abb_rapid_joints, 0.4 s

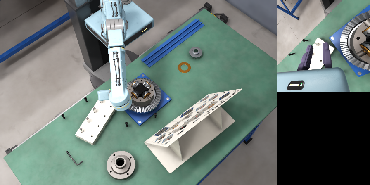R joints 32 56 -5 53 -70 147 -66, 491 -345 137, -66 20 -73, 45 87 -18, 29. Torso joints 486. Base. Camera 1175 -712 1453, -39 30 -87, 66 75 -4
MoveAbsJ [32.4,55.9,-5.1,52.8,-70.1,147.4,-65.6], vmax, fine, tool0;
g_MoveTo 29.4;
Set_torso [485.7];
Set_base [0.0,0.0,0.0];

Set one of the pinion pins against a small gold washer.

MoveAbsJ [29.9,59.4,-11.5,51.2,-84.1,157.3,-90.4], vmax, fine, tool0;
g_MoveTo 28.9;
